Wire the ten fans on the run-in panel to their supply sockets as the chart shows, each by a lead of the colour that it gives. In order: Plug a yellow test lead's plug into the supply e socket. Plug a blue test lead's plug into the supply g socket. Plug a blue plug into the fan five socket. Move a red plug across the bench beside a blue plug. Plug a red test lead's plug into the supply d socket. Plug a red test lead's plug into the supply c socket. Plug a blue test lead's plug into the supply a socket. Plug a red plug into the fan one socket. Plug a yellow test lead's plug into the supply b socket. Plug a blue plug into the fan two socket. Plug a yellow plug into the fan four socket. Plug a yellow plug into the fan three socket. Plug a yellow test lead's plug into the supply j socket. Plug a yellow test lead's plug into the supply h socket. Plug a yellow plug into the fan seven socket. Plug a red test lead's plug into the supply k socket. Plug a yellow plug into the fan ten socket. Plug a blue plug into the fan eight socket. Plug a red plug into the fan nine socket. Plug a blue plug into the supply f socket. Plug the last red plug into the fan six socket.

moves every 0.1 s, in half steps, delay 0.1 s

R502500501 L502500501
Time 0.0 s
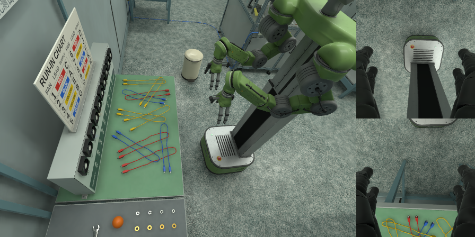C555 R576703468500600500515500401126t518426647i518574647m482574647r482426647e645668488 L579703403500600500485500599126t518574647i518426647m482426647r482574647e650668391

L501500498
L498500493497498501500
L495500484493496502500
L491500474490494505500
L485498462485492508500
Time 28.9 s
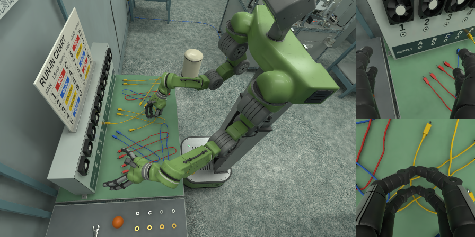C555 R484719399467590472423491563000t518495647i518507647m482506647r482495647e572683448 L457683308421556524528500596126t518574647i518426647m482426647r482574647e566673337

R548520507499470485500m500494497e507504504
R527510502499484491500t500503499e499504502
R510504501501494496500r500505498e498502499
Rm500495498e496498499
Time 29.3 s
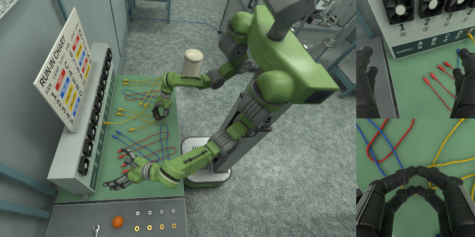C555 R495724400482593466411499545000t518494646i518507646m482506647r482494646e575684450 L457684308421556524528500596126t518574647i518426647m482426647r482574647e565674337

Ri500496498
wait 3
R502500501m500496498
hold
Rr500504498
hold
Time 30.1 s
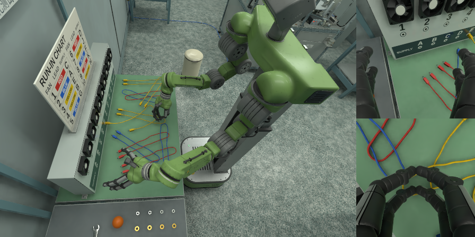C555 R495724400483593467411499545000t518495646i518507646m482506647r482494646e575684450 L457684308421556524528500596126t518574647i518426647m482426647r482574647e566674337

Rt500502499
R501508503
R501524503
R501536503m500496498
R502540501
R502532501498500499500
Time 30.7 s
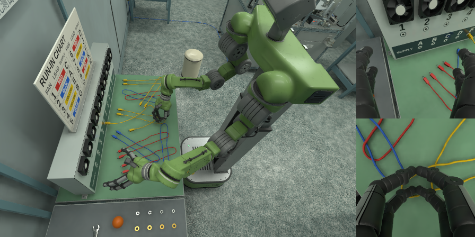C555 R494730400483593467410500545000t518494646i518507646m482506647r482494646e575686450 L457684308421556524528500596126t518574647i518426647m482426647r482574647e566674337

hold
R513506504
R532506506
R548506507r500503498
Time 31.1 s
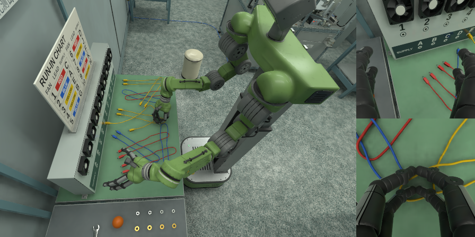C555 R496732400483593466410500545000t518494646i518507646m482506646r482494646e578686451 L457684308421556524528500596126t518574647i518426647m482426647r482574647e566674337

R557506506m500497498
R557506506m500496498r500504498
R557506506t500515492i500479489m500479489r500521489
R555504505t500527482i500464474m500463474r500536474
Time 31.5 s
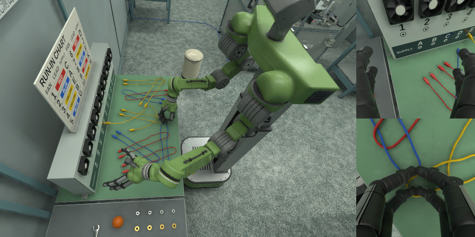C555 R506732401483593466411499545000t518495646i518507646m482507645r482494645e587686455 L457683308421556524528500596126t518574647i518426647m482426647r482574647e565674337

R553504506t500532476i500457464m500456464r500543464
R530502503t500531477m500457465r500542465
R494498500i500457465
R468488502t500530478m500457465
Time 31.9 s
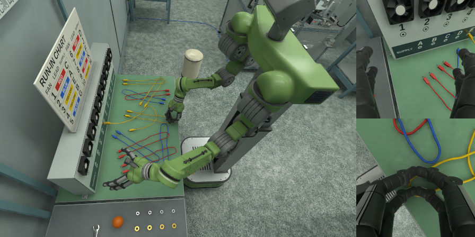C555 R514732402483593466410500545000t518497645i518506645m482505645r482496644e591685457 L457683308421556524528500596126t518574647i518426647m482426647r482574647e565674337

R466472508r500543465
R479444512t500527481i500461470m500460470r500539470
R498418514t500513492i500477486m500477487r500522487
R506406513t500494500i500501499m500502499r500497499
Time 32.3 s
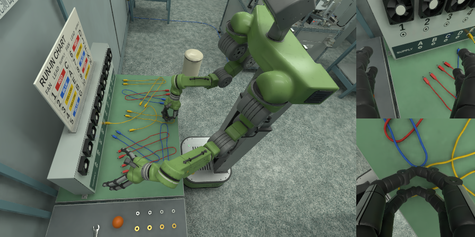C555 R508724403483593466410500545000t518497645i518506645m482505645r482496645e587682455 L457684308421556524528500596126t518574647i518426647m482426647r482574647e565674337

R506412508t500486502i500511502m500512502r500487502
R503438503t500488501m500512501
R500470500t500492501
R500492500t500498500i500504500
